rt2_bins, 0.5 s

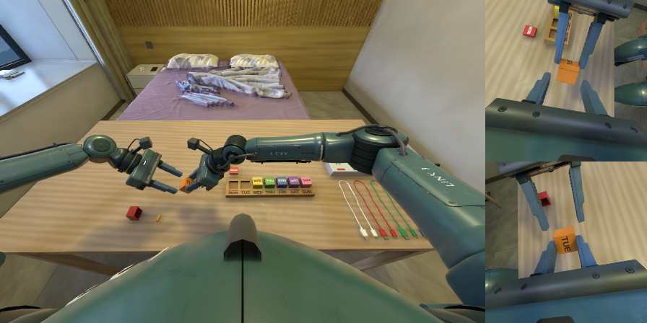R 409 166 114, -1 71 -70, 100 0 -1, 35. L 409 217 116, 1 -71 -71, -100 -1 0, 54. Base. Head 0 48. Camera 108 0 550, 67 0 -74, 0 -100 0

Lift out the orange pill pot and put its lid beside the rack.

0 128 128 128 128 128 128 255 128 108 108 128 128 128 129 128 128 128 128 128
